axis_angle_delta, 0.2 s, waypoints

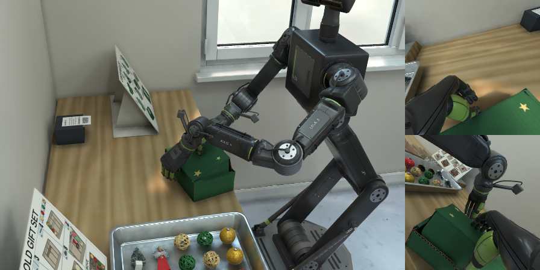R 460 74 911, 28 12 -95, 88 37 31, 94, tips 10 -23 118, 21 87 125, 4 86 126, -13 86 121, -27 89 109. L 592 110 872, -15 -38 -91, -94 -22 24, 10, tips 14 -33 125, 21 -57 126, 4 -58 126, -12 -58 122, -28 -60 109. Base. Camera 802 1416 1791, -20 -84 -51, -98 22 2

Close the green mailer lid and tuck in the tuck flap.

right position: 0.0 0.0 0.0; rotation: 0.73 -0.09 0.68 0.1; gripper: 9.5; thumb: 0.0 -0.2 -0.1; index: 0.0 0.0 0.0; middle: 0.0 0.0 0.0; ring: 0.0 0.0 0.0; little: 0.0 0.0 0.0
left position: 0.0 0.0 0.0; rotation: 0.02 -0.88 0.47 0.1; gripper: 1.1; thumb: 0.0 0.1 0.0; index: 0.0 0.0 0.0; middle: 0.0 0.0 0.0; ring: 0.0 0.0 0.0; little: 0.0 0.0 0.0
base: 0.0 0.0 0.0
